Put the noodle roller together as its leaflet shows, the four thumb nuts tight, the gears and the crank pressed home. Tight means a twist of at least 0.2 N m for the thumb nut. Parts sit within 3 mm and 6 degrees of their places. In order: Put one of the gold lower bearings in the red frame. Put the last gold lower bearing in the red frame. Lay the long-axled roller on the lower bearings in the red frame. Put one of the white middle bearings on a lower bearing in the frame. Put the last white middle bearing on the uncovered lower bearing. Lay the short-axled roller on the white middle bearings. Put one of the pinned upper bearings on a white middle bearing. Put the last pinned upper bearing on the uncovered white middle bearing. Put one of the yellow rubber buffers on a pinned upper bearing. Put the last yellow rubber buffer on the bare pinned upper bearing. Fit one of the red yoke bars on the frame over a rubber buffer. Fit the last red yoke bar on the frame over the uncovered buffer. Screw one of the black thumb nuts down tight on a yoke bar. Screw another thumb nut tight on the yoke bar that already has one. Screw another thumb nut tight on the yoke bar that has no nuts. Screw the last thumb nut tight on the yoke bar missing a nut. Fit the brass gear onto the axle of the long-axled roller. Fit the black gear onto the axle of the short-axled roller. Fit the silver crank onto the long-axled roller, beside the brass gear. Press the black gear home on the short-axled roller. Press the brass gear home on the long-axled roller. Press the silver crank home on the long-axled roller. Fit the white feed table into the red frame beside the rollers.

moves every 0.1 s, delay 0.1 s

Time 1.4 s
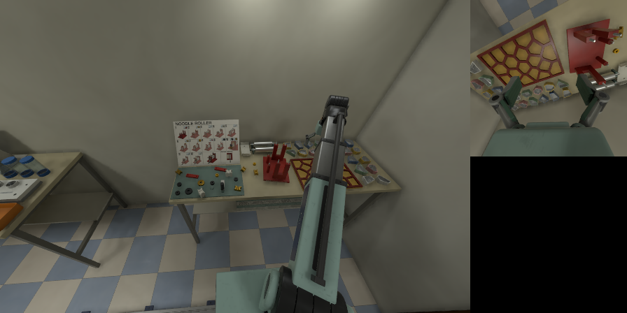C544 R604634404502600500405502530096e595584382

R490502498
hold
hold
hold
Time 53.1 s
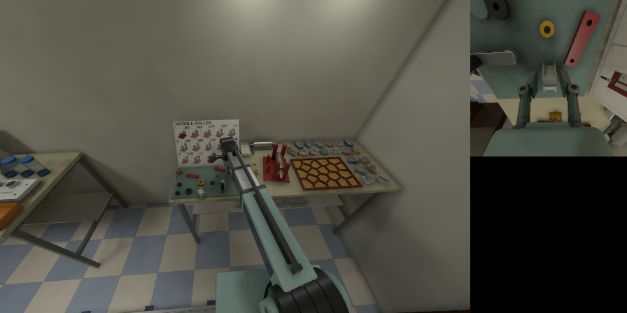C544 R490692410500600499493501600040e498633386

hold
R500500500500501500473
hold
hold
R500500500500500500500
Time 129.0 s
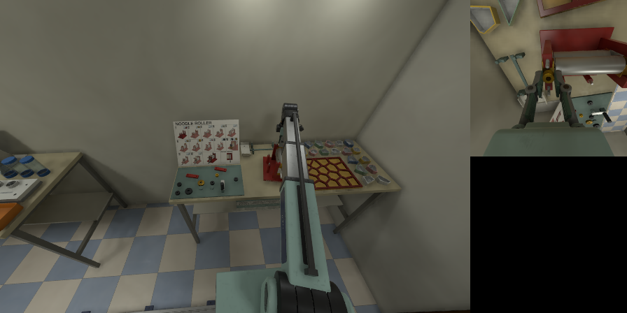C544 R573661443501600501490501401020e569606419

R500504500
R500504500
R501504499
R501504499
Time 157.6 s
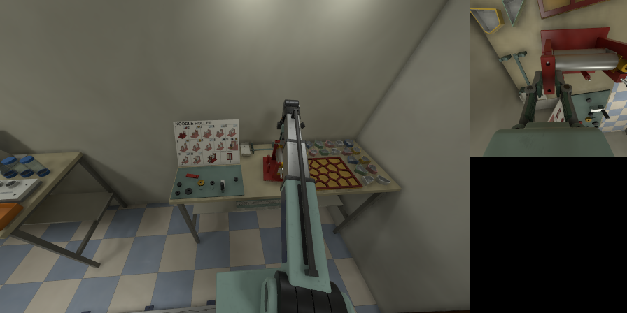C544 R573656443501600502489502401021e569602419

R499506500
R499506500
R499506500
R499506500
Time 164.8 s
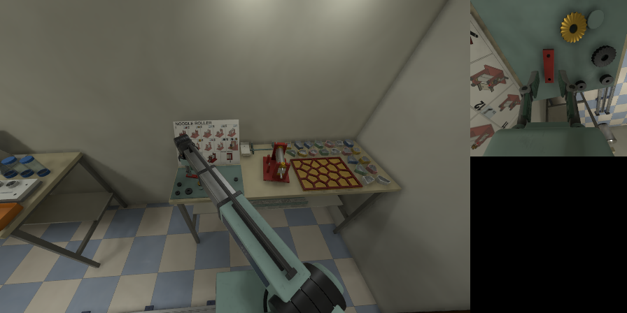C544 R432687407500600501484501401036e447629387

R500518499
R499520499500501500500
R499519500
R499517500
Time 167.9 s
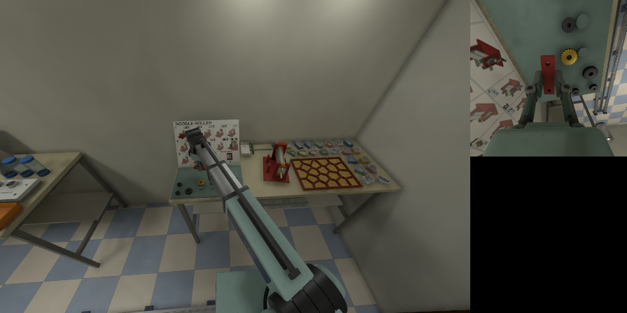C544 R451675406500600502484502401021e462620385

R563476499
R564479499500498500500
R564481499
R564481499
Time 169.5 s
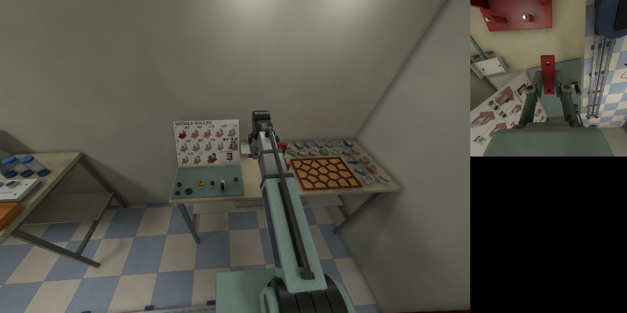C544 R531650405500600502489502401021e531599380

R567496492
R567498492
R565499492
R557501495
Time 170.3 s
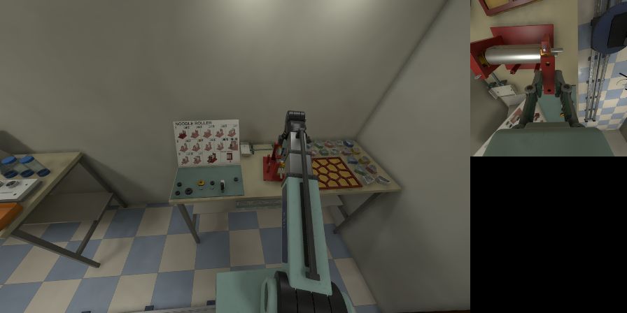C544 R566649402500600502489502401021e562598377

R508509502
R504508501
R501507501
hold
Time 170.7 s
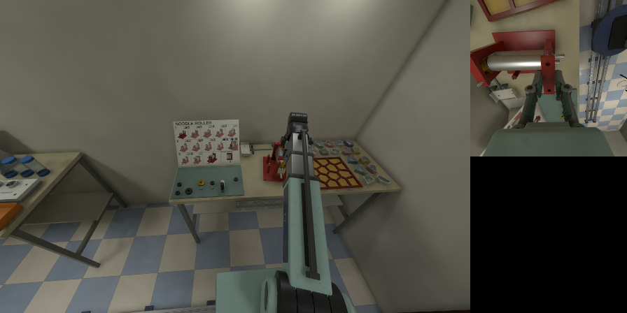C544 R569652402500600503489503401021e565600378

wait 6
R500500500
R500501500
hold
R500501499
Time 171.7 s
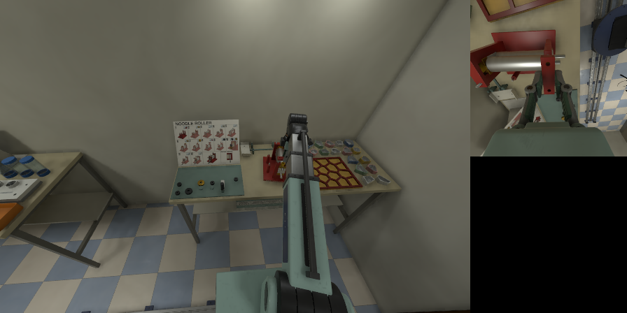C544 R569653403501600502489503401021e565601378

hold
R499501499
R499501500
R499502500
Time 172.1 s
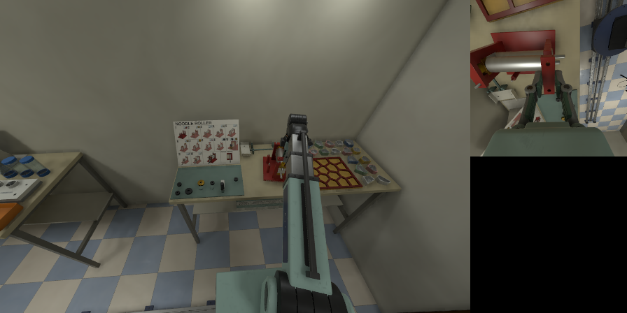C544 R569653402501600502489503401021e565601378

hold
R500502500
R500502500
R500503500
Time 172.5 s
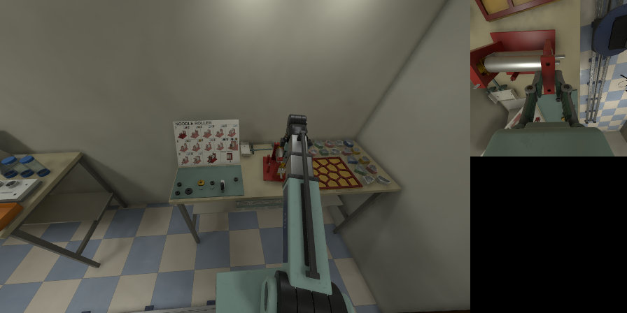C544 R569654402501600502489503401021e564602378

R500503501
R500504500
R500505500
R500506500
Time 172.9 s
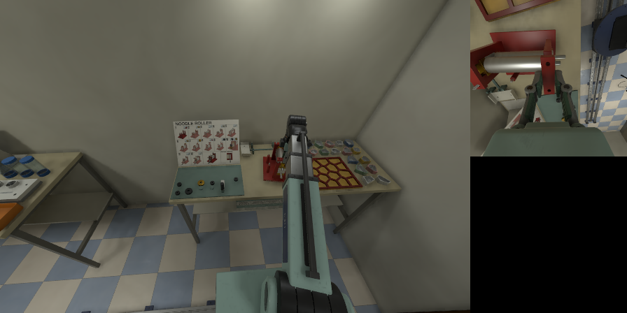C544 R569655403501600503489503401021e564603378

R500506500
R500507500
R500507500
R500507500
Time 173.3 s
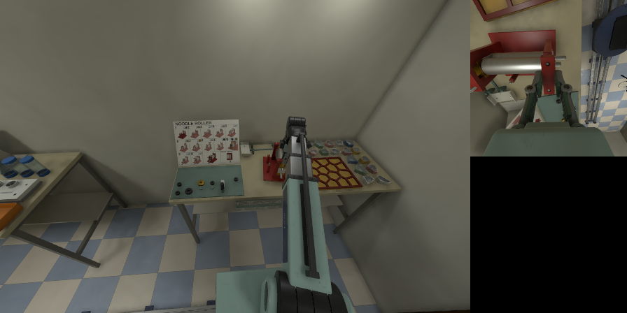C544 R569657403501600503489503401021e564604378

R500506500
R500505500
R500504500
hold
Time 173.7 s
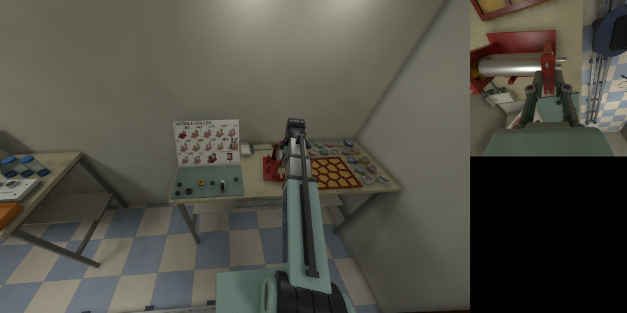C544 R569659403500600502489502401021e564606378

hold
hold
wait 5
R500500500500499500516
hold
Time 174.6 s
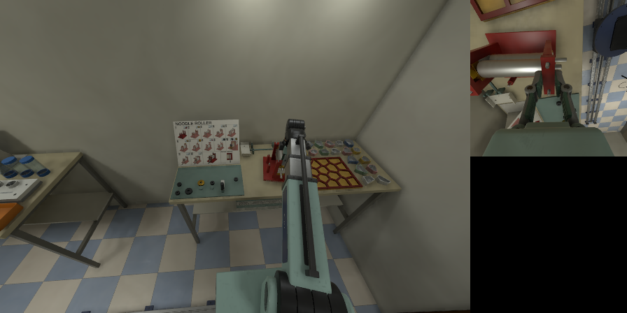C544 R569660403501600502489503401021e564607378

hold
hold
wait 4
R500497500
R500492500
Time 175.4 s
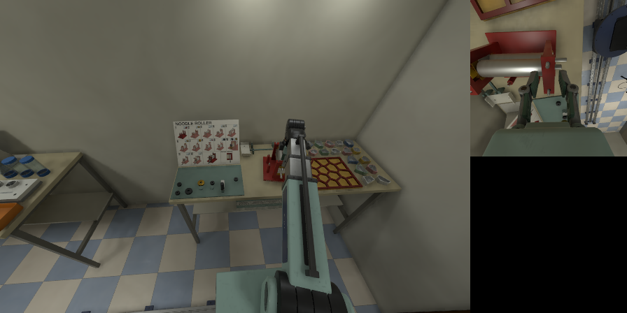C544 R569660403500600503490503401037e564607378

R500485500
R498481500500500500504
R489481499500495500500
R477484499499489500500
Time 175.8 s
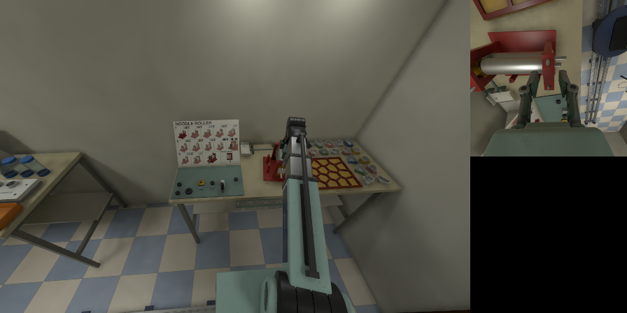C544 R569655403501600503490503401038e564602378

R465489498500483500500
R459494498500479500500
R456500497500477500500
R455504497499476500500
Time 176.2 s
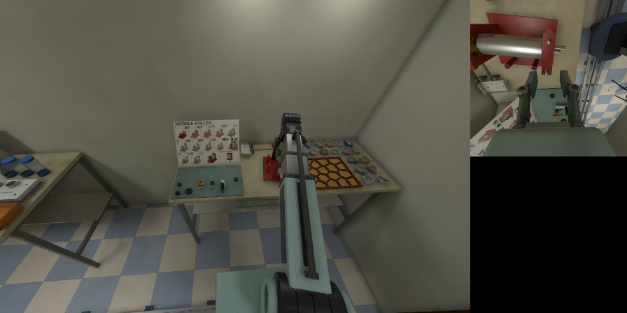C544 R560652402500600503504502400041e557600378

R456511498499476500500
R457517498499476500503
R457521499500476500500
R457522499500475501497
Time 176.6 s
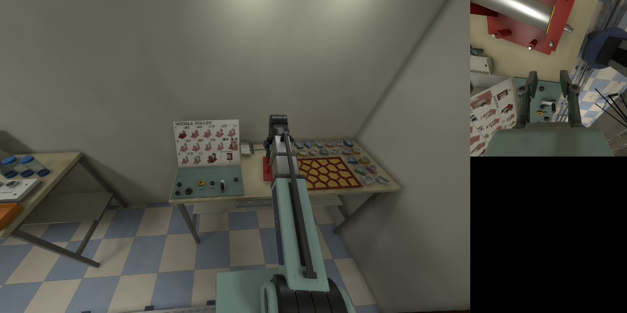C544 R547655401500600502530501405043e546602377

R457521499500475501500
R456521499500475501500
R456521499500476500500
R456522499500476500500
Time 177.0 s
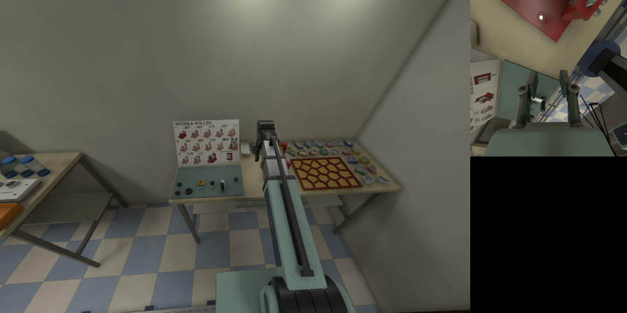C544 R532662401499600501557501418040e532609376

R456522499500476500500
R456522499500476500500
R455524499500476500500
R456528498500477500500
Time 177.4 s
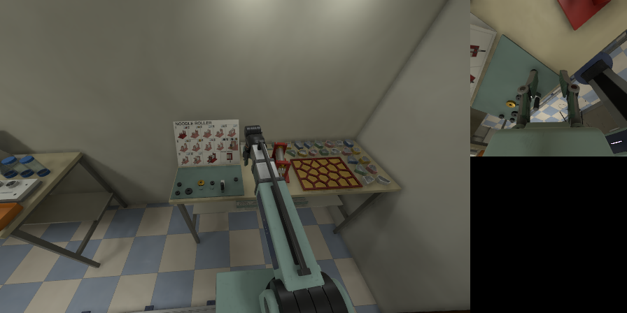C544 R520668401500600501574501433040e523614376

R458533497500479501500
R463537496500482501500
R473533497500488501500
R483527499
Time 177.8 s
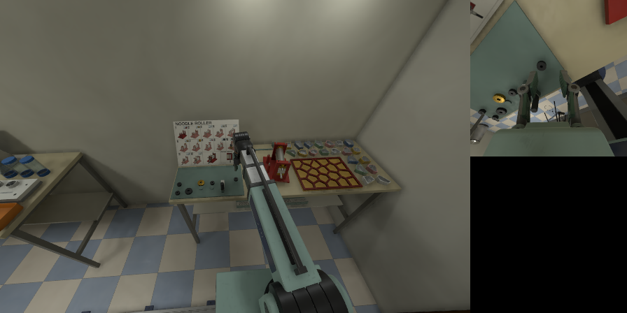C544 R506678400499600501588501452040e512622376

R491519500
R496513500
R498508500500500500500
hold
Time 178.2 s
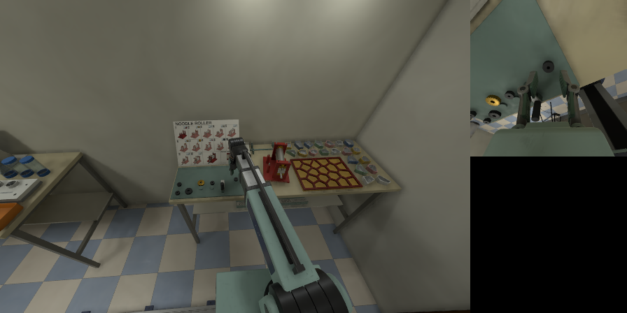C544 R502686400499600501590501457040e508628376

hold
hold
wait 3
R500503500
R500507500
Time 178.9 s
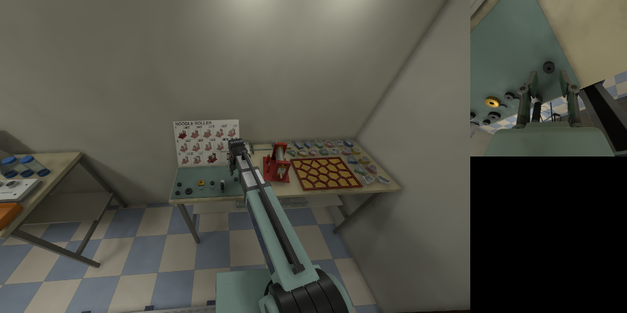C544 R502686400499600501590501457040e508629376

R501514499
R501518499
R501520499
R500520499
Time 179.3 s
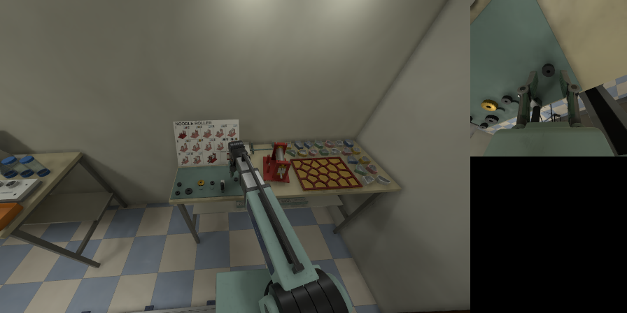C544 R502690399499600501590501457040e508632376

R500517499
R500514499
hold
hold
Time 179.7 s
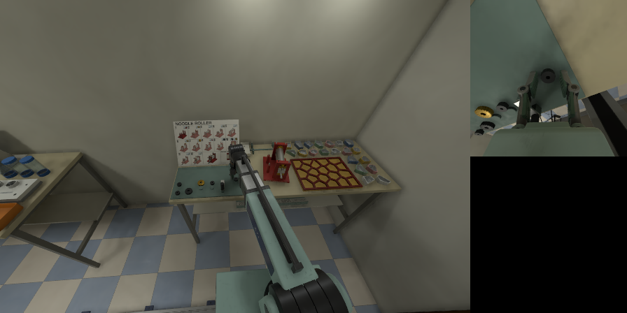C544 R502696399499600501590501457040e508636375

hold
hold
R501500500500500500475
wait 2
R500500500
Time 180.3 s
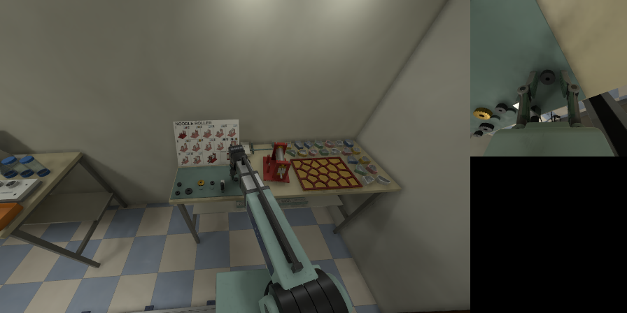C544 R502696399499600501590501457040e509637375

hold
hold
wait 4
R500494500
R500487501
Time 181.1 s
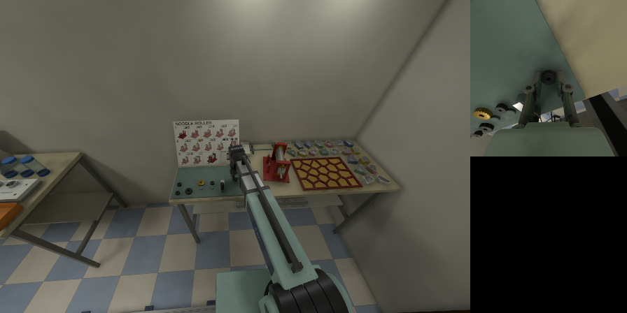C544 R502696399499600501590501457025e509637375

R500476500
R502468500
R510460501
R520455502
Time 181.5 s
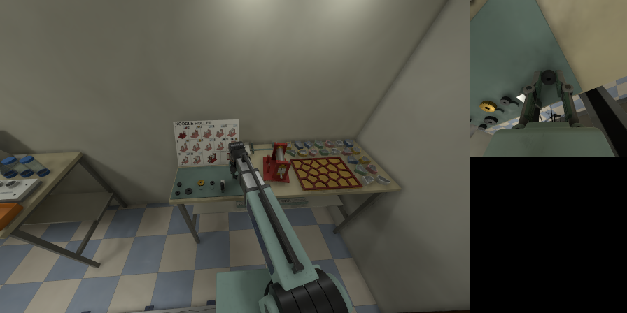C544 R503687399499600501590501457025e509630375

R530452504
R535451504
R537451505
R538452504
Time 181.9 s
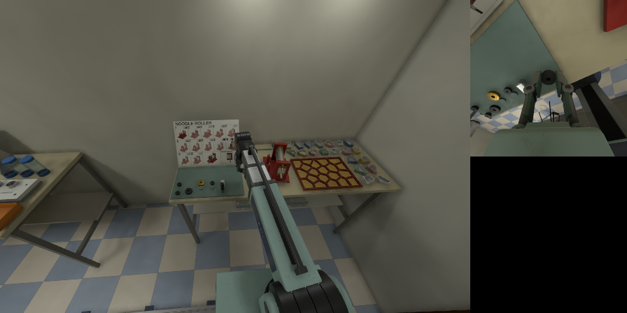C544 R511674400499600501590502457025e515620376

R543458504
R548465503
R553472502
R556476502
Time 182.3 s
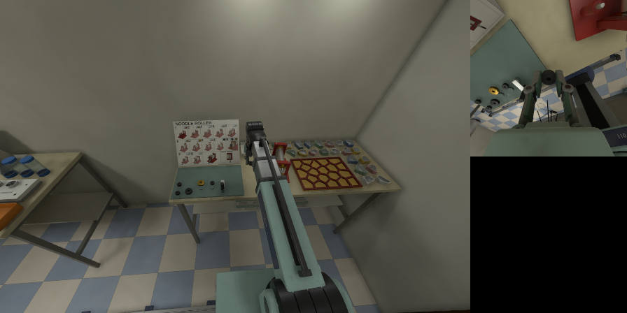C544 R525661402499600501590502457025e526609377

R557477502
R558478502
R558478502
R557479503
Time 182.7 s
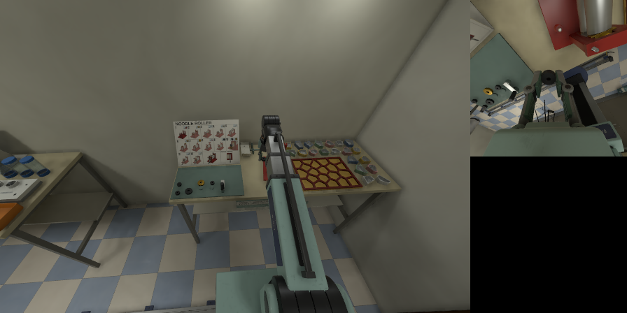C544 R542654402499600501590502457025e540603378

R550485502
R541493502
R529500501
R521505501
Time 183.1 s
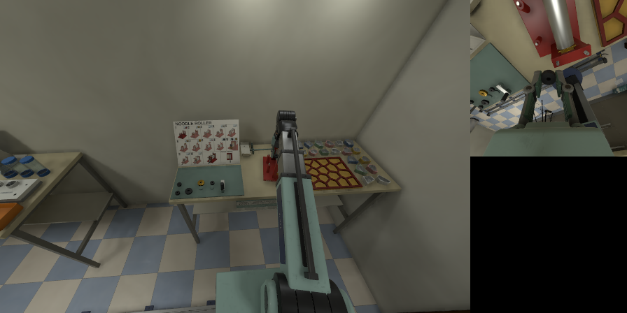C544 R558650403499600501590502457025e556598379

R513507501
R508508501
R504507501
R502507500
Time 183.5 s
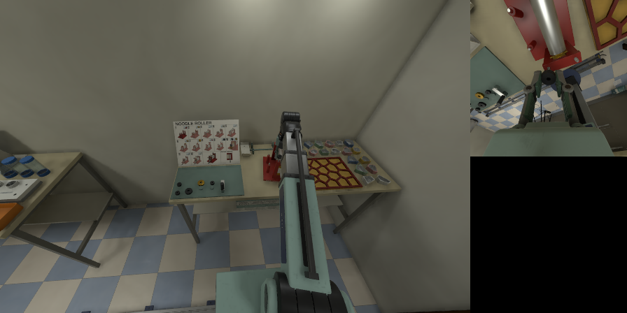C544 R562651403499600501590501457025e558599379

hold
hold
R500501500
hold
hold
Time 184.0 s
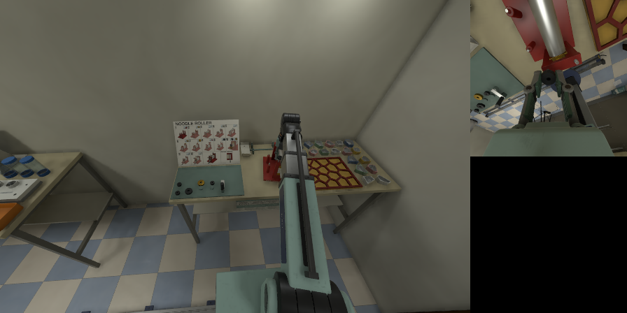C544 R562653403499600501590501457025e559601379

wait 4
R499501500
R499502500
hold
R499503500
hold
